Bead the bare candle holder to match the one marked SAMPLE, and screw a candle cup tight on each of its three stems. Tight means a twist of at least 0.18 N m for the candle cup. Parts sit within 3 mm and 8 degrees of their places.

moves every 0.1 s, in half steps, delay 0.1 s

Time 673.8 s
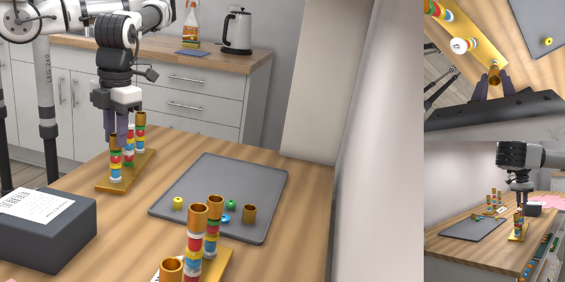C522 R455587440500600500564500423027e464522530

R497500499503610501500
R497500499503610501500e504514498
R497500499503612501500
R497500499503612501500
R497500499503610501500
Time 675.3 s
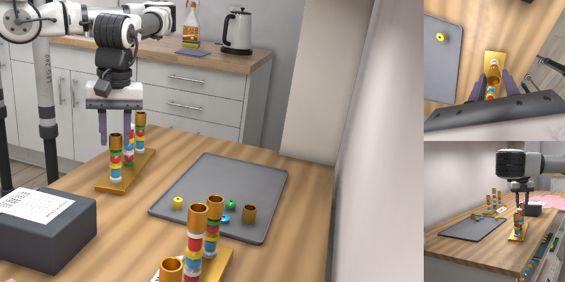C522 R454587439500600500402500480035e465528530

R500500500500412500500
R500500500500394500500
R500500500500390500500
R500500500499388498500
R500500500499390498500
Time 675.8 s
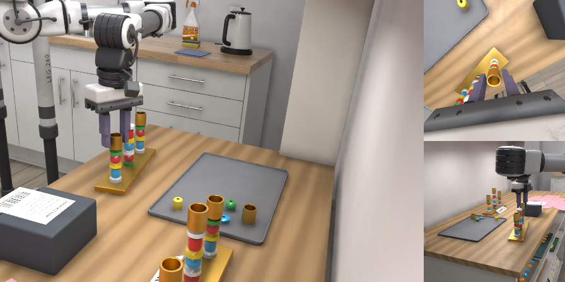C522 R454587439500600500450500414035e465525529

R500500500500390500500e500496500
R500500500498388501500
R500500500500388500500
R500498500500390500500
R500498500499390498500
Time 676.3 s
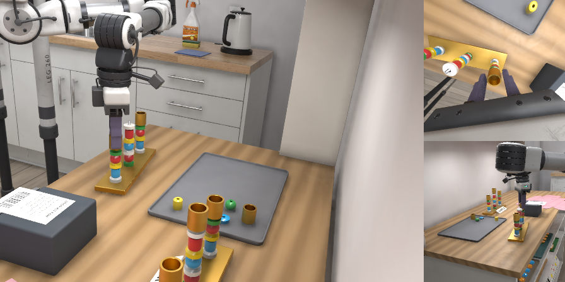C522 R454587439500600501549501413035e465522529

R500500500499390498500
R500500500500390500500
R500500500500388500500e499492503
R500500500499388498500
R500500500499390498500
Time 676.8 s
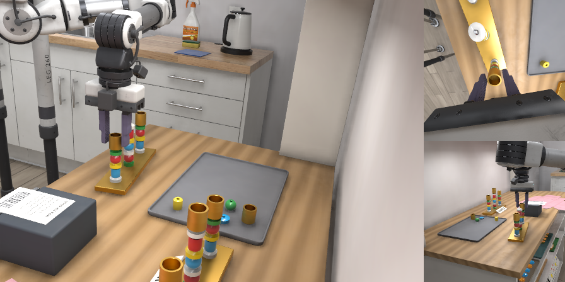C522 R454587439500600500600500498035e464519529

R500500500500390500500
R500500500500388500500
R500500500499388498500
R500500500499390498500
R500500500500390500500
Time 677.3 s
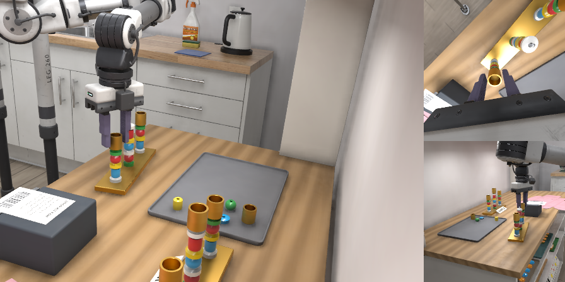C522 R454587439500600500553500585035e463513528

R500500500498390501500e496486500
R500500500499390498500
R500500500499388498500
R500500500500388500500
R500500500500396500482e498486496
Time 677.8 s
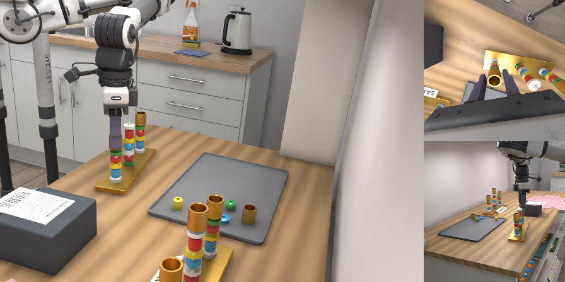C522 R454587439500600499454501589035e462508528

R500500500500434500500
R500500500500474500500
R500500500500494500500
R500500500500498500500
hold
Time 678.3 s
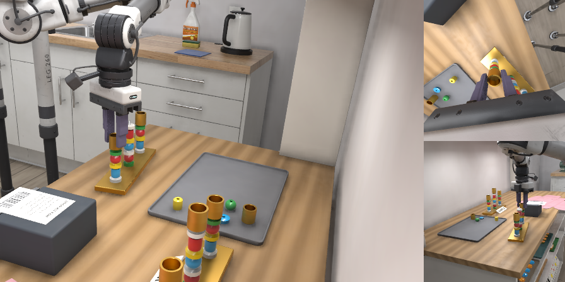C522 R455587439500600500422500563027e462507527

hold
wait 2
R500500500500546500500
R500500500500592500500
R500500500500610500500
R500500500500610500500
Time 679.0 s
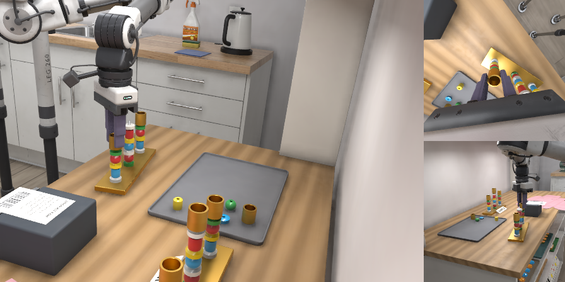C522 R454587439500600499456501590027e462510528

R500500500500612500500
R500500500502612499500e505524502
R500500500502610499500
R500500500503610501500
R499500498503612501500
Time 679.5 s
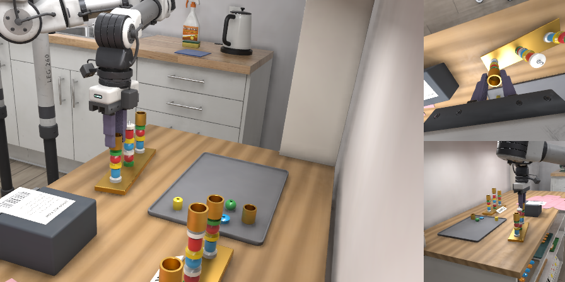C522 R454587440500600499555501584027e463515529

R499500498502612499500
R499500498502612499500
R499500498500610500500e504522498
R499500498500610500500
R499500498500612500500
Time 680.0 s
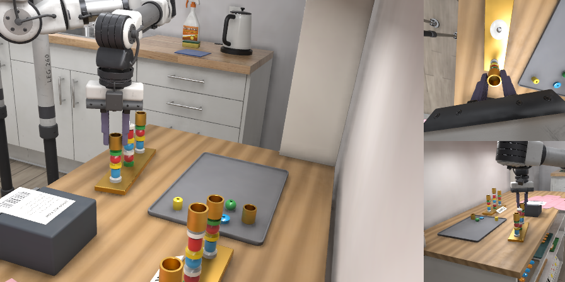C522 R455587440500600500600500496027e464520530

R499500498500612500500
R499500498500612500500
R497500499502612499500
R497500499502610499500
R497500499501610502500
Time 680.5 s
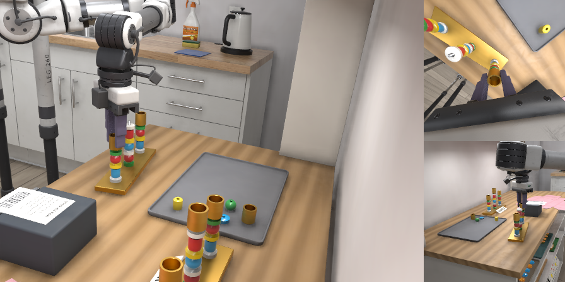C522 R455588440501600500547500412027e464522530

R497500499501612502500e502516499
R497500499501612502500
R497500499503612501500
R497500499503612501500
R497500499503610501500
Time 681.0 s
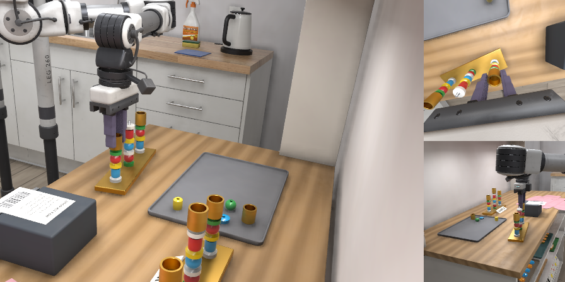C522 R455588439500600499448499415027e465526530

R497500499503610501500
R497500499502604499515
R498500501502566499508
R498500501502526499500
hold
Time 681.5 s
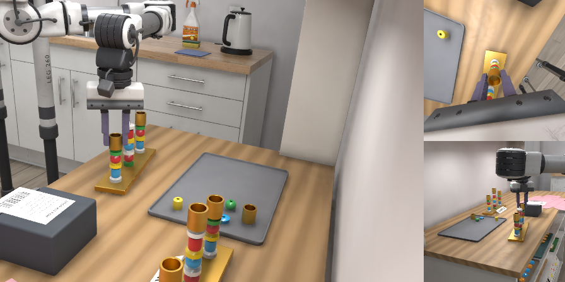C522 R454588439500600499402500479038e465527530

R500500500500502500500
hold
R500500500500494500500
R500500500500454500500e501504497
R500500500500412500500
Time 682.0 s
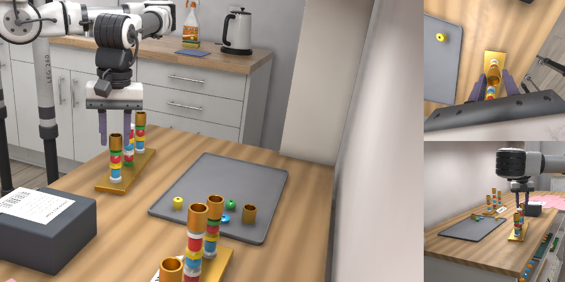C522 R454588439500600499403500475035e465527530

R502500499500392500500
R500500500500390500500
R500500500500390500500
R500500500500390500500
R500500500500388500500
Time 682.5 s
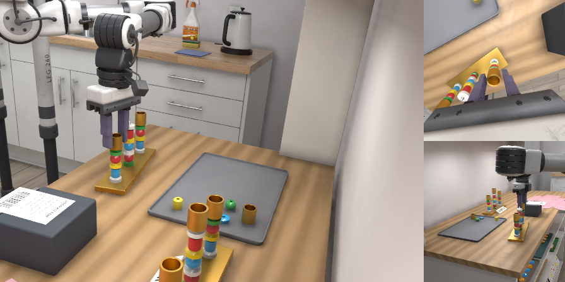C522 R455588439500600500468500405035e465525529

R500500500499388498500
R500500500499390498500e499496503
R498500501500390500500
R500500500498388501500
R500500500499388498500
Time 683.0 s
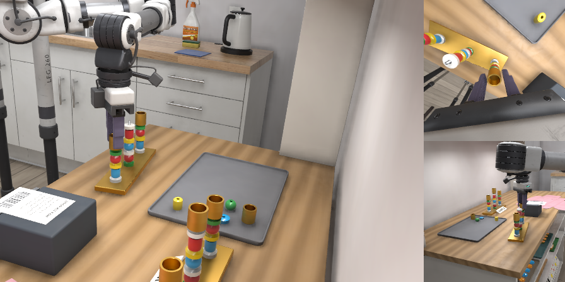C522 R454588439500600500566500424035e465522529

R500500500500390500500
R500500500500390500500
R500500500499390498500
R500500500499390498500
R500500500498388501500
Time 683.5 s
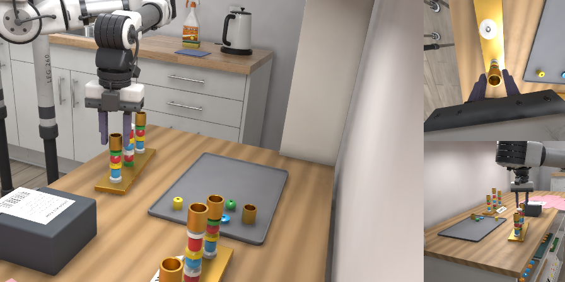C522 R454588439500600500598500518035e464518529

R500500500498388501500
R500500500499390498500e498490501
R500498500499390498500
R500500500500390500500
R500500500500388500500
